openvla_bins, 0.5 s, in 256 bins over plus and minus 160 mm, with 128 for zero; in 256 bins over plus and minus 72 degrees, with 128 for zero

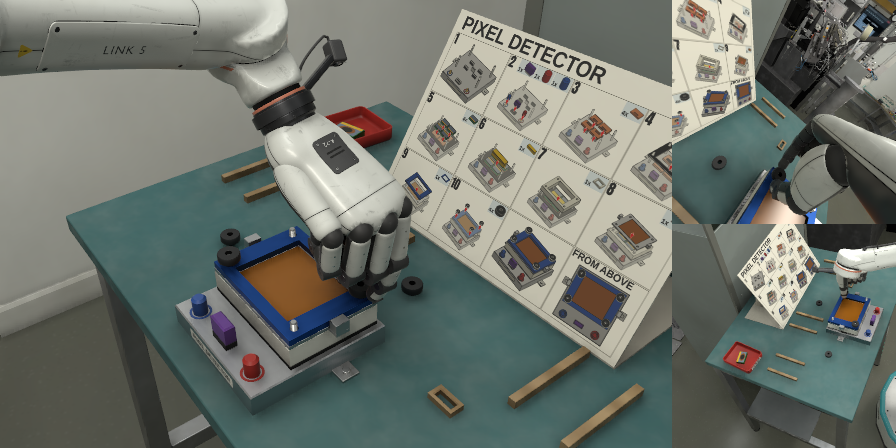R 28 61 790, 3 80 60, 72 39 -57, 10, tips 22 44 176, 22 87 179, 10 64 89, -14 61 80, -32 59 72. Base. Camera 611, -2 -81 -59

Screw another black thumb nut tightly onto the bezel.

127 129 128 129 168 157 0 128 128 128 128 128 128 128 128 128 128 128 128 128 128 128 128 128 128
